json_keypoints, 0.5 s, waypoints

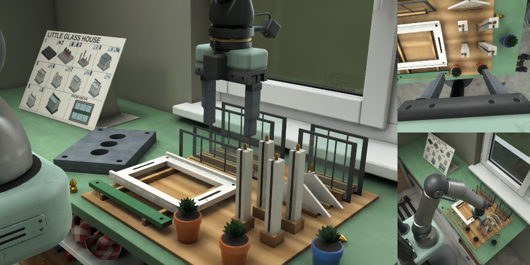R 396 -120 994, 0 1 -100, 0 -100 -1, 78. Camera -117 -582 1209, 66 68 -32, 72 -69 0
{"arm": {"points": [395.8, -120.2, 1113.6, 395.7, -70.5, 993.9, 395.7, -168.5, 993.3]}}

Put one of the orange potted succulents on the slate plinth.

{"arm": {"points": [337.2, -192.3, 1004.3, 337.0, -145.1, 884.4, 337.1, -239.1, 884.3]}}
